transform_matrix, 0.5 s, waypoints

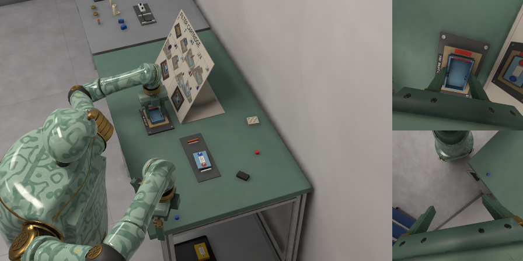R 410 -40 207, 0 0 -100, 0 100 0, 110. L 192 581 34, 0 1 -100, 86 50 0, 51. Base. Camera 739 -895 1461, -18 69 -70, 98 21 -5
right matrix: -1.000 0.000 -0.001 0.410 0.000 1.000 0.000 -0.040 0.001 0.000 -1.000 0.207; gripper: 0.110
left matrix: -0.502 0.865 -0.001 0.192 0.865 0.502 0.007 0.581 0.007 0.003 -1.000 0.034; gripper: 0.051
base: 0.000 0.000 0.000

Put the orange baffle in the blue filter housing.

left matrix: -0.504 0.864 -0.002 0.193 0.864 0.504 0.007 0.581 0.007 0.002 -1.000 0.044; gripper: 0.060
